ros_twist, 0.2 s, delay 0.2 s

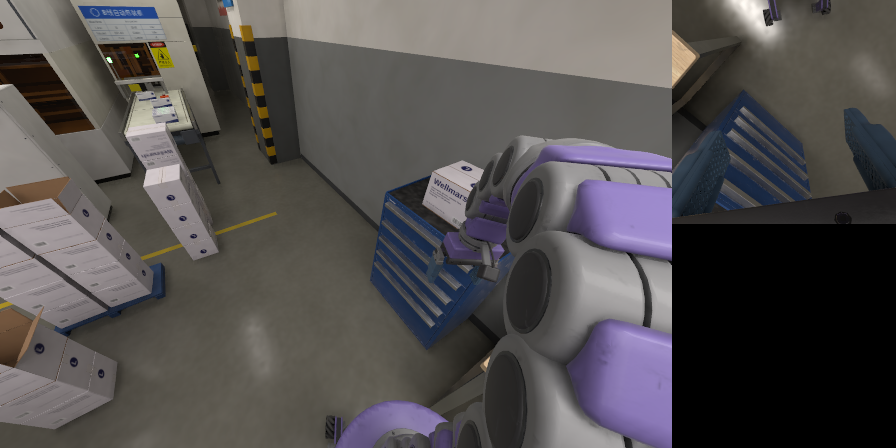R 377 -119 430, 0 1 -100, 0 100 1, 94. Base. Head 3 42. Camera 54 143 881, 74 4 -67, 5 -100 0

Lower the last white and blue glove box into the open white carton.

twist: {linear: {x: 0.000, y: -0.003, z: 0.000}, angular: {x: 0.00, y: 0.00, z: 0.00}}
gripper: {position: 0.094}
cmd_vel: {linear: {x: 0.258, y: 0.059}, angular: {z: 0.09}}
head: {pan: 0.00, tilt: 0.00}
